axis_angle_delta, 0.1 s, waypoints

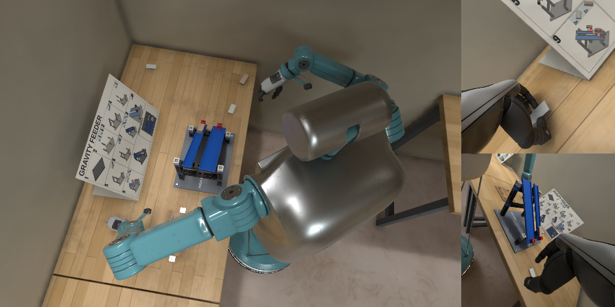R 411 -139 210, 0 0 -100, 25 97 0, 21, tips 15 22 125, 15 73 125, 6 43 74. L 282 595 -2, 0 0 -100, -74 -67 0, 11, tips 17 -28 106, 18 -64 108, 6 -44 71. Base. Camera -54 364 1282, 29 -22 -93, -50 -86 5

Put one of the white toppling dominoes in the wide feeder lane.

right position: 0.0 0.0 0.0; gripper: 2.3; thumb: 0.0 0.0 0.0; index: 0.0 0.0 0.0; middle: 0.0 0.0 0.0
left position: 0.1 0.1 0.6; gripper: 1.0; thumb: 0.0 0.0 0.0; index: 0.0 0.2 -0.1; middle: 0.0 0.0 -0.2
base: 0.0 0.0 0.0
